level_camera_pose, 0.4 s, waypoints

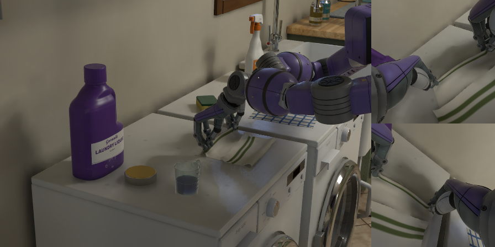R 154 660 1776, 0 100 0, -88 0 47, 0, tips 15 44 124, 22 53 126, 4 51 126, -12 47 122. L 77 659 1625, 0 100 1, 87 1 -50, 0, tips 14 -55 120, 22 -46 124, 4 -47 124, -13 -47 122. Camera 1545, 0 35 94, 100 -1 0
R538665694500600500412500547000t500500500i500500500m500500500r500500500 L519665656500600501587501450000t500500500i500500500m500500500r500500500

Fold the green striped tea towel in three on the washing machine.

R540664693498600501412498547000t506540476i495472485m501487493 L520664656498600501587502450000t504490493i498509494m500504497r500498500
